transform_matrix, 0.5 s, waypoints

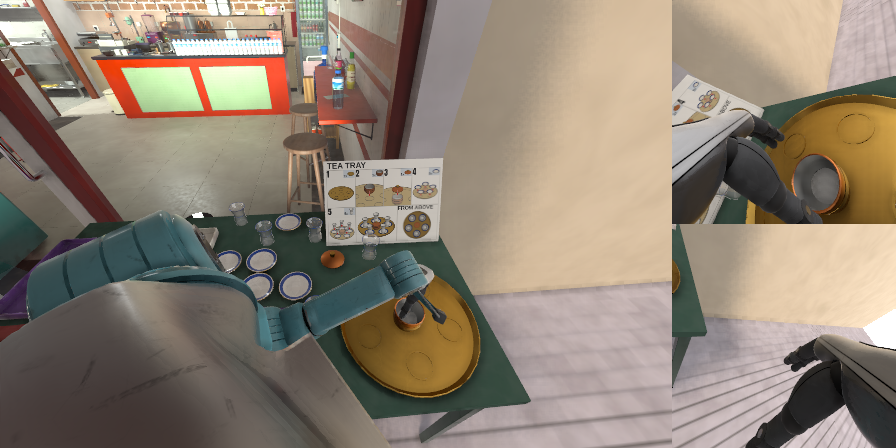R 383 -277 211, 0 0 -100, 100 0 0, 96, tips 15 -12 123, 21 106 124, 4 106 125. L 452 214 112, 0 0 -100, -98 -22 0, 96, tips 15 11 123, 21 -104 124, 4 -104 125. Base. Head 52 42. Camera 85 66 673, 46 59 -67, 79 -62 0
right matrix: -0.001 1.000 0.000 0.383 1.000 0.001 0.000 -0.277 0.000 0.000 -1.000 0.211; gripper: 0.096; thumb: 0.015 -0.012 0.123; index: 0.021 0.106 0.124; middle: 0.004 0.106 0.125
left matrix: 0.220 -0.976 0.003 0.452 -0.976 -0.220 0.002 0.214 -0.001 -0.003 -1.000 0.112; gripper: 0.096; thumb: 0.015 0.011 0.123; index: 0.021 -0.104 0.124; middle: 0.004 -0.104 0.125
base: 0.000 0.000 0.000
head: 0.908 0.733

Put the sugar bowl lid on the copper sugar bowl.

right matrix: -0.001 1.000 0.002 0.383 1.000 0.001 -0.001 -0.277 -0.001 0.002 -1.000 0.211
left matrix: 0.220 -0.976 0.002 0.449 -0.976 -0.220 0.001 0.238 -0.001 -0.002 -1.000 0.117; gripper: 0.092; thumb: 0.015 0.006 0.124; index: 0.021 -0.099 0.125; middle: 0.004 -0.102 0.125
head: 0.899 0.732
